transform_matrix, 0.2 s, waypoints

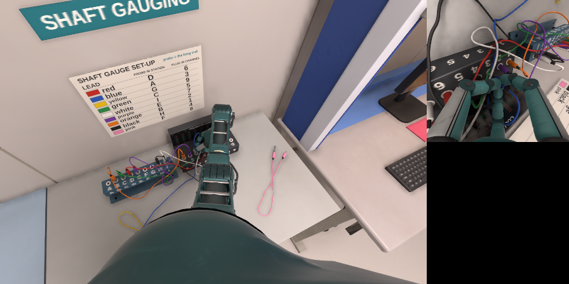R 574 -40 963, 17 62 -76, 37 68 64, 3, tips 0 -2 146, 12 7 151, -12 7 151. Base. Camera 100 -14 1706, 55 -11 -83, -20 -98 0
matrix: -0.915 0.365 0.171 0.574 0.387 0.679 0.624 -0.040 0.112 0.637 -0.762 0.963; gripper: 0.003; thumb: 0.000 -0.002 0.146; index: 0.012 0.007 0.151; middle: -0.012 0.007 0.151
base: 0.000 0.000 0.000

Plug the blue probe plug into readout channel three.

matrix: -0.915 0.366 0.171 0.573 0.388 0.679 0.623 -0.040 0.112 0.637 -0.763 0.963; gripper: 0.000; thumb: 0.000 -0.001 0.145; index: -0.004 -0.002 0.142; middle: 0.004 -0.002 0.141
